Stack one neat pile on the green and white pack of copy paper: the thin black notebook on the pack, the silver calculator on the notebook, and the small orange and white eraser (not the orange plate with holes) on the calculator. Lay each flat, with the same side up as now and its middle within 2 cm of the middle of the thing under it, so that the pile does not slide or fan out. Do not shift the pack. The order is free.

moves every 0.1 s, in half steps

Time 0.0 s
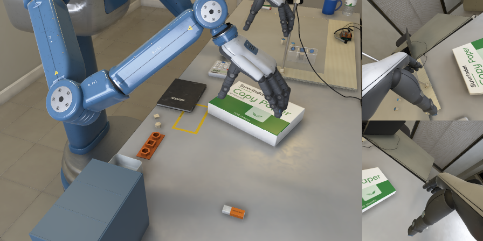C539 R544632435500600500593500464136t521485675i530648677m506649678r482650673l460647646e421627429 L582635564500600500407500536136t521515675i530352677m506351678r482350673l460353646e509651641

R499496503 L499498503
Rt500498500i500503499m500501500
Rt500488495i500515492m500508495r500504498l500501499
R499498503t499476488i500527483m500520487r500509494l499508495
Rt503469480i500530475m500532477r500522485l498520485
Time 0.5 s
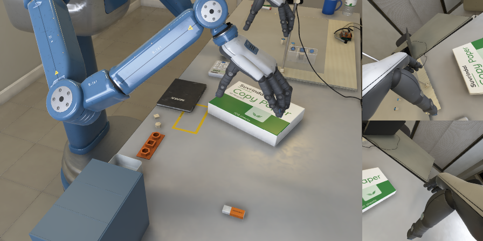C539 R544631435500600500593500464136t521472670i530663671m506658672r482654670l460647646e422627429 L582635564500600500407500536136t521515675i530352677m506351678r482350673l460353646e509651641

Rt504475480i500521479m500526476r500529477l496529474
Rt506487488i500510488m500514485r500521482
Rt503494493i500504494m500505493r500509490
Rt502498497r500506493l499505494
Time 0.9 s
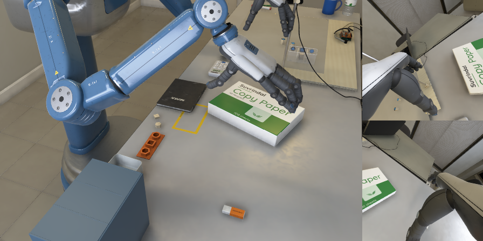C539 R544632435500600500593500464136t527447652i530683650m505684649r482681648l457673624e421627429 L582635564500600500407500536136t521515675i530352677m506351678r482350673l460353646e509651641

Rl499505494
R497496503t492501498i500500501m500500501r500503497l499505494
R493496513t494501500i500500501l499504495
R489496525t496502500i500499501m500499501r500499501l500501499
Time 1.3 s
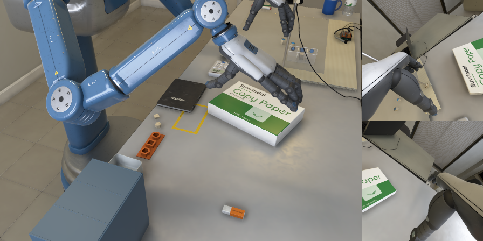C539 R544631436500600500593500464136t521447649i530684648m505685649r482685643l456678618e421628429 L582635564500600500407500536136t521515675i530352677m506351678r482350673l460353646e509651641

R481498540t500502501i500498501r500498502
R473500553t500504503i500496502m500498501r500497504l501498503
R467502567t500502501i500497503m500497503r500498502
R462502577t500503503i500499501m500499501r500497504l501498503
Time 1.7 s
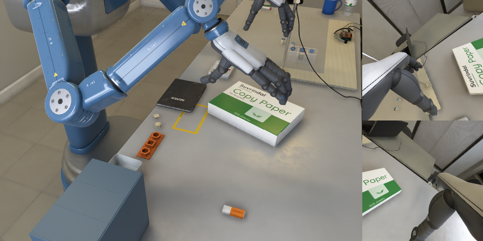C539 R539632446501600500593499463136t521451651i530681651m505683651r482683647l457677620e419630430 L582635564500600500407500536136t521515675i530352677m506351678r482350673l460353646e509651641

R461506582500500500500t500501501i500501500m500500501r500499501
R459512582t500504503i500498503m500497504r500497504l501498503
R458516580t500504502i500496505m500495505r500497503l501498502 L499498503
R458516580501498502500t500502501i500498501m500498500r500495504l501498503
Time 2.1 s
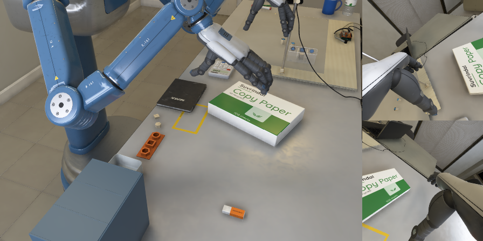C539 R531634462502600499593498463136t521454654i530679654m505680655r482679651l458673623e417636433 L582635564500600500407500536136t521515675i530352677m506351678r482350673l460353646e509651641

R460518580t500510507i500494503m500496501r500497503
R463522581t500502502i500497503m500497503r500497502
R463526581t500502505r500497503l501498502
R462526579t500500503i500498503m500497504r500496503l501498502
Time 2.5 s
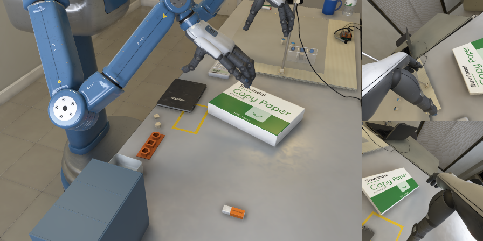C539 R523639478502600499593498463136t521459659i530675657m505676657r482675654l459670627e416641438 L582635565500600500407500536136t521515675i530352677m506351678r482350673l460353646e509651641

R462528577i500496504m500496504r500497503
R465530574498498501500t500503500i500497501m500499500r500497503l500498501
R465534574t500497498i500500501m500500501r500500501
R465536576t500501501i500497503m500497503r500497503l500499501
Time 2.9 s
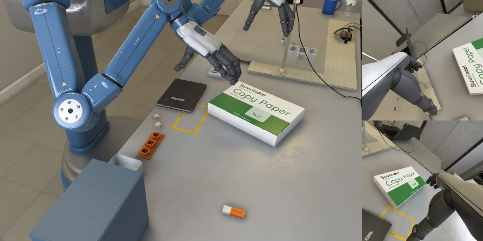C539 R516645493503600498593497464136t521461661i530672660m506674660r482672658l460664633e415647444 L582635565500600500407500536136t521515675i530352677m506351678r482350673l460353646e509651641

R465538576t500502502m500496504
R464538577t500504502i500494505m500495505r500496503l500501499
R463540575500500500500t500503501m500496504
R463542575t500504502i500496503m500495504r500497502l500499501e492528534
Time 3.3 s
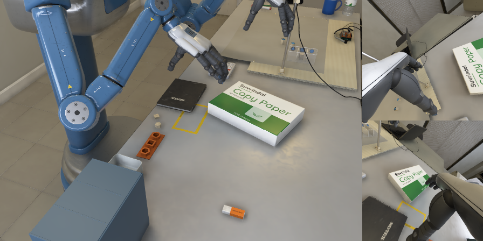C539 R508653509503600498593497463136t521464663i530667665m506668666r482668661l461663634e414654452 L582635565500600500407500536136t521515675i530352677m506351678r482350673l460353646e509651641

R464546572t500502501i500498501m500499500r500498502l499500500
R467548567t500508503i500495502m500498500r500497502l499499501
R469554560t500501501i500498502m500498502
R469560554t500503502i500498502m500497503r500498502l500498502
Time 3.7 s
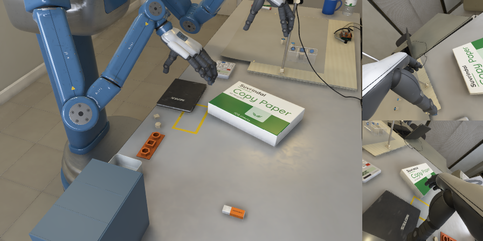C539 R502664523503600498593497463136t521470666i529663667m506665667r482665663l460662635e410660459 L582635565500600500407500536136t521515675i530352677m506351678r482350673l460353646e509651641

R471560547t500504502i500498501m500499501
R475556541t500500499i500499501m500499501
R482546535501500497500t500501500i500499500m500499500e476512512
R488538529t500506502i500497501m500497501r500499500l500499501
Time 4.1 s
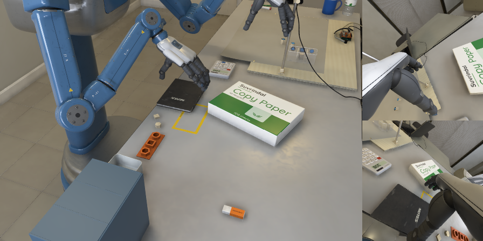C539 R497676531503600498593497463136t521471666i529661669m506663669r483664664l460660637e404664463 L582635565500600500407500536136t521515675i530352677m506351678r482350673l460353646e509651641

R492528519t500500501i501500500m500499501
R492520515t500501500i501500500
R494510508t500505502i500497502m500498501
Rt500499500i500502499m500499500
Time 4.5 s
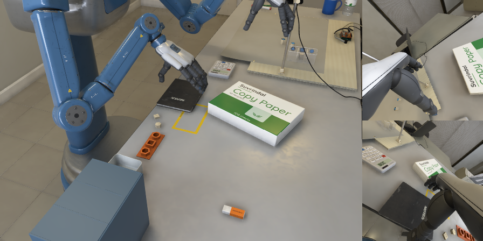C539 R496680535504600498593496463136t521475668i530659669m506662670r483663665l460659637e402666465 L582635565500600500407500536136t521515675i530352677m506351678r482350673l460353646e509651641

Rt500496500i500502500
Rt500495499m500501500
hold
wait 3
R498496501
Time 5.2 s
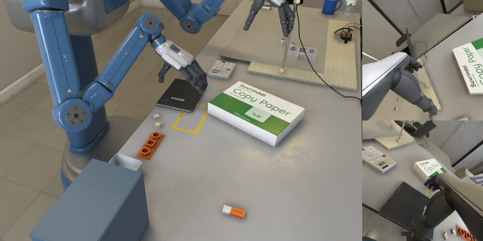C539 R496680535503600498593496463136t521472668i530662669m506662670r483663665l460659637e401666465 L582635565500600500407500536136t521515675i530352677m506351678r482350673l460353646e509651641

hold
R498498501
hold
R496502501
R496506499
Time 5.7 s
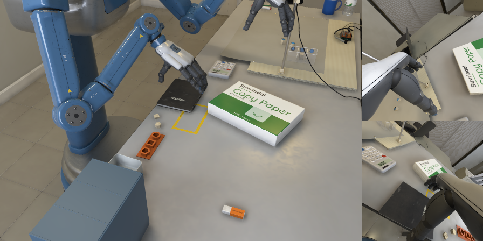C539 R496680535503600498593496463136t521472668i530662669m506662670r483663665l460659637e401666465 L582635565500600500407500536136t521515675i530352677m506351678r482350673l460353646e509651641

R496508499
R496510501
R494510502
R494510502
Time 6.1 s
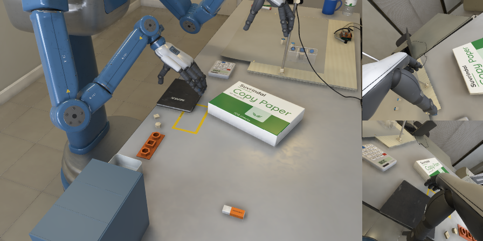C539 R495683535503600498593496463136t521472668i530662669m506662670r483663665l460659637e400666465 L582635565500600500407500536136t521515675i530352677m506351678r482350673l460353646e509651641

R496508501500498500500
R498510501
R497510499
R496510499
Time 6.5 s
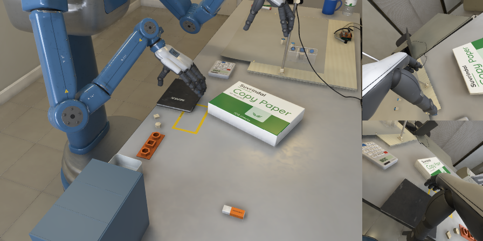C539 R495685535503600498593497464136t521472668i530662669m506662670r483663664l460659637e398666464 L582635565500600500407500536136t521515675i530352677m506351678r482350673l460353646e509651641

R496508501
R496510501
R498510501
R498512501
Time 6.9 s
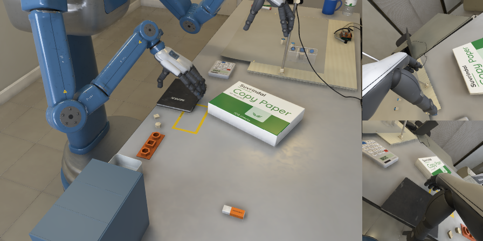C539 R494688535503600498593496464136t521472668i530662669m506662670r483663665l460659637e397666464 L582635565500600500407500536136t521515675i530352677m506351678r482350673l460353646e509651641

R498510501
R498510501
R500508500
R500508500
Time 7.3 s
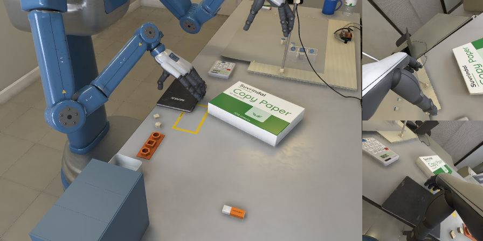C539 R494690535503600498593497464136t521472668i530662669m506662670r483663664l460659637e395666464 L582635565500600500407500536136t521515675i530352677m506351678r482350673l460353646e509651641

R498508501
R497508499
R497510499e500496494
R498510501
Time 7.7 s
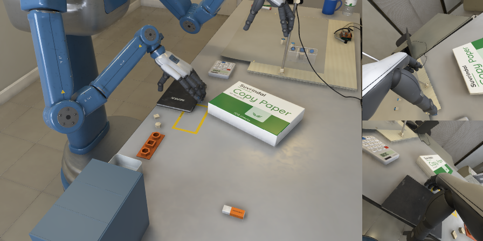C539 R494692535503600498593496464136t521472668i530662669m506662670r483663664l460659637e395666464 L582635565500600500407500536136t521515675i530352677m506351678r482350673l460353646e509651641

R499510503
R499510503
R498498501
Ri500499500
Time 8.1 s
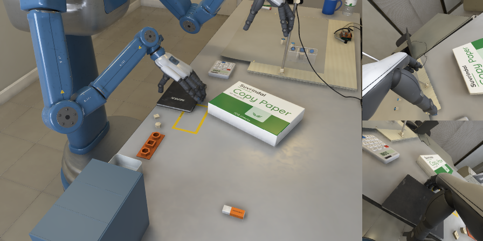C539 R495693535504600498593495464136t521472668i530662669m505662670r483663665l460659637e394666464 L582635565500600500407500536136t521515675i530352677m506351678r482350673l460353646e509651641

hold
hold
hold
hold
R498496501501500502500t500501500m500498501r500499501l500498501
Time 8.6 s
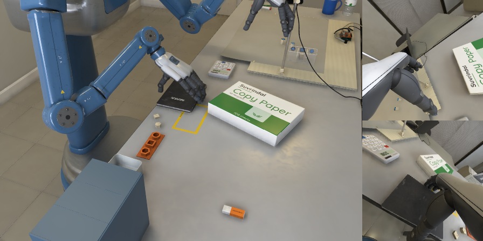C539 R495693535503600498593496464136t521471668i530662669m506662670r483663664l460659637e394666464 L582635565500600500407500536136t521515675i530352677m506351678r482350673l460353646e509651641

R498494501503502501500t500505503m500495503r500496503l500495504
R498492501r500492505l500495504
R498494501501500502500t500505503m500500499r500494504l500494504
R498496501t500507504m500501499l500493505
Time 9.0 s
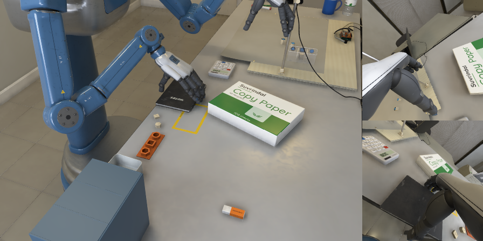C539 R494692535502600499593497463136t521476671i530661669m506658672r483657669l460653642e395666464 L582635565500600500407500536136t521515675i530352677m506351678r482350673l460353646e509651641

R500496500t500509505r500502499l500493505
Rt500510505m500501500l500496503
Rt501503500i500496502m500496502r500498500l500502498
Rt501508501i500492504m500494502r500498501
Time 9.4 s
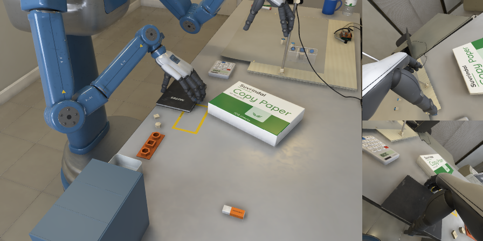C539 R495692535502600499593498464136t521485675i530661669m506660671r482659668l460647646e395666464 L582635565500600500407500536136t521515675i530352677m506351678r482350673l460353646e509651641

Rt500514502i499490504m500493502r500497501
Rt500516503
Rt499515503r500497501
Ri500493503r500498501
hold
Rr500497501
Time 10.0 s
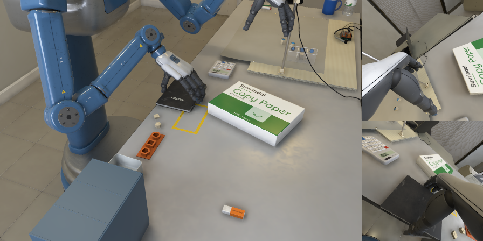C539 R495692535502600499593497464136t522486674i530658671m505658672r482657669l460650643e395666464 L582635565500600500407500536136t521515675i530352677m506351678r482350673l460353646e509651641

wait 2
R497496499
R497494499
R498490501
R498484501
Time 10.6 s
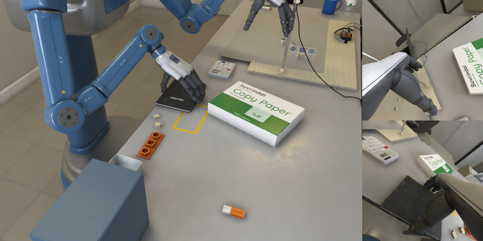C539 R494691535502600499593498464136t521486674i530658671m505658672r482656669l460650643e395666464 L582635565500600500407500536136t521515675i530352677m506351678r482350673l460353646e509651641

R498480501
R500480500m500495501
R501480502t501506501i500496501
R500478500t501501500i500499500
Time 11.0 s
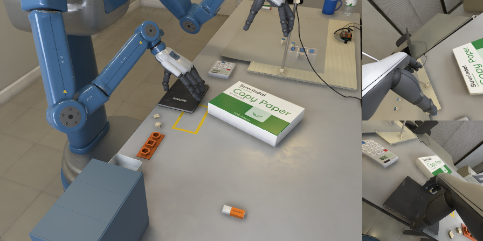C539 R495687535502600499593498464131t521500677i530651674m506653673r482654670l460650643e397666465 L582635565500600500407500536136t521515675i530352677m506351678r482350673l460353646e509651641

R498480501t500496500
R498502501t500506503i500492505m500491505l500497502
Rt500509503i500491505l500495504
Rt500510503i500491504l500494504
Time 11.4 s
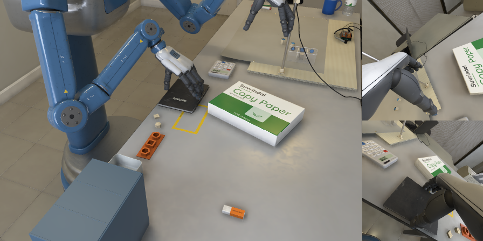C539 R495687535502600499593498464121t522503680i530644678m506646678r482654670l460648645e397666465 L582635565500600500407500536136t521515675i530352677m506351678r482350673l460353646e509651641

Rt500510500i500492502m500493501l501494504
Rl501495503
Ri500496501
Rt500504499i500497501m500497500l500497502
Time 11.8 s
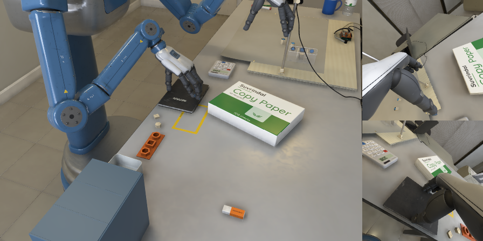C539 R495686535502600499593498464105t522512680i530636680m506640679r482654670l461641649e397666465 L582635565500600500407500536136t521515675i530352677m506351678r482350673l460353646e509651641

R498500501i500497501
hold
hold
hold
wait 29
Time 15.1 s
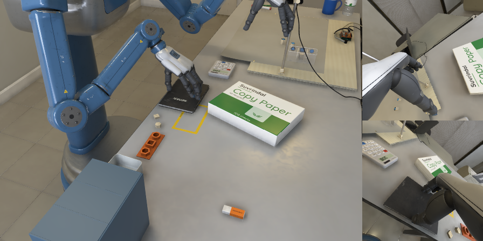C539 R495687535502600499593498464101t521513679i530634681m506638678r482654670l460639650e397666465 L582635565500600500407500536136t521515675i530352677m506351678r482350673l460353646e509651641

R500496500t500501500i500501499l500501500
R502494499t500487498i500510496m500508497r500503499l500507496
Rt499472495i500517494m500519494r500507496l500514492
R500498500t499462489i500519492m500520493r500509495l500519488
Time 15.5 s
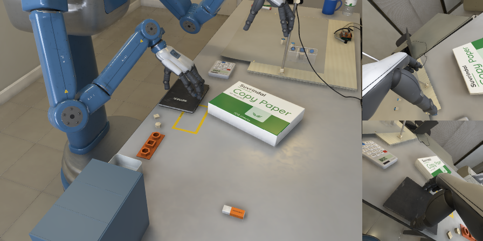C539 R495686535502600499593498464134t521493676i530646676m506651674r482659667l461648645e398666465 L582635565500600500407500536136t521515675i530352677m506351678r482350673l460353646e509651641

R504498499500502500500t500473491i500519491m500516494
R508500498500504500500t501484493l499508494
R510502497
R508504498500502500500
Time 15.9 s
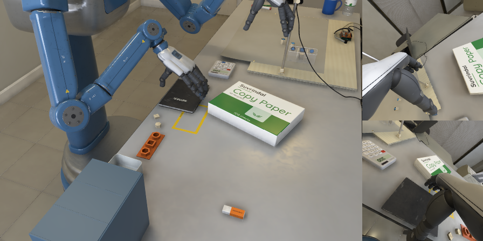C539 R497687534502600499592498462136t522471667i530662669m506662670r482664665l460658639e399667466 L582635565500600500407500536136t521515675i530352677m506351678r482350673l460353646e509651641

hold
R502498499
hold
hold
R498500501
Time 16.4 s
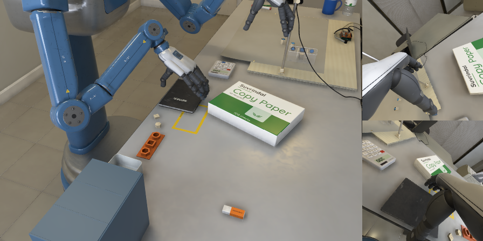C539 R498687534502600499592498461136t522471667i530662669m506662670r482664665l460657639e399667466 L582635565500600500407500536136t521515675i530352677m506351678r482350673l460353646e509651641

R496504499
R496508499
R497510499
R500510500
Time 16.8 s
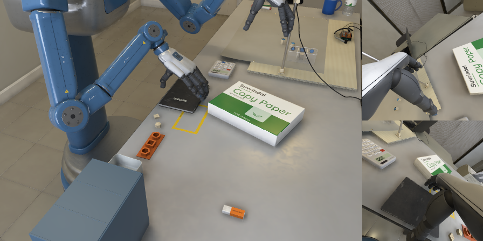C539 R497688534502600499592498462136t522471667i530662669m506662670r482664665l460657639e398667466 L582635565500600500407500536136t521515675i530352677m506351678r482350673l460353646e509651641

R498510501
R498510501
R498510501500500500500
R498510501
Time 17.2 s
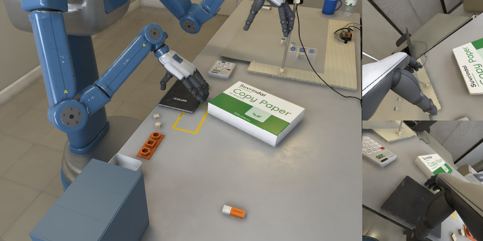C539 R497691534501600499592499462136t522471667i530662669m506662670r482664665l460657639e397667466 L582635565500600500407500536136t521515675i530352677m506351678r482350673l460353646e509651641

R498508501
R498506501
R498504501
R498504501e504496492
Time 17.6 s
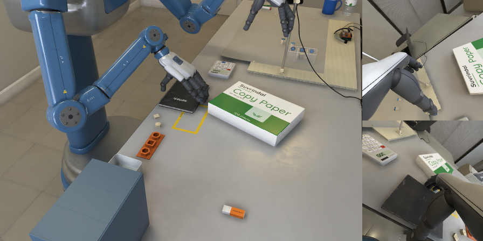C539 R497693534501600499592498462136t522471667i530662668m506663670r482664665l460657639e396667466 L582635565500600500407500536136t521515675i530352677m506351678r482350673l460353646e509651641

hold
R497504499
R497506499
R498498501500500500500
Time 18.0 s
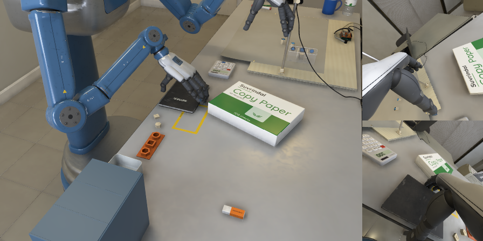C539 R497693534502600499592497462136t522471667i530662668m506663669r482664665l460657639e396666465 L582635565500600500407500536136t521515675i530352677m506351678r482350673l460353646e509651641

R498496501501500502500
hold
hold
hold
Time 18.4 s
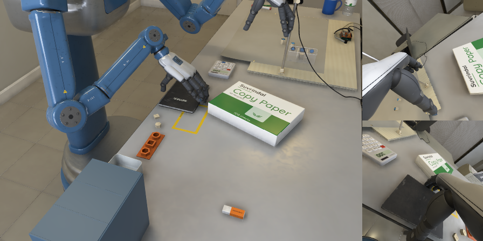C539 R497693534502600499592498462136t522471667i530662668m506663669r482664665l460657639e397667465 L582635565500600500407500536136t521515675i530352677m506351678r482350673l460353646e509651641

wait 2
R498500501
R496502501
R494502502
R490502503
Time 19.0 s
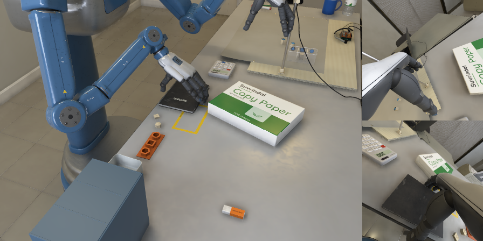C539 R497693534502600499592498461136t522471667i530663668m506664669r482664665l460657639e396667465 L582635565500600500407500536136t521515675i530352677m506351678r482350673l460353646e509651641

R489500504
R489500504
R489500504m500498501
R489500504
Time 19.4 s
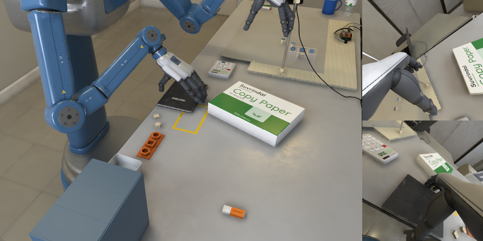C539 R495693535502600499592498462136t522470667i530663668m506664669r482664665l460657639e395667465 L582635565500600500407500536136t521515675i530352677m506351678r482350673l460353646e509651641

R489500504m500497501
R489502504i500498501
R489500504
R489500506m500497501
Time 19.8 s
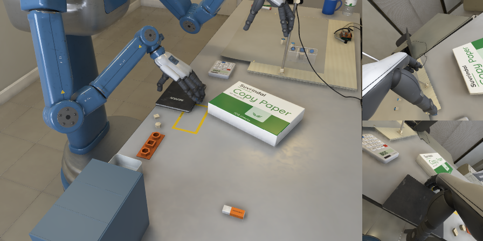C539 R493693535502600499592497462136t522470667i530662668m506663669r482664665l460657639e394667466 L582635565500600500407500536136t521515675i530352677m506351678r482350673l460353646e509651641

R489502506i501498501m500497501
R491502505m500497501
R492500502
R494500502
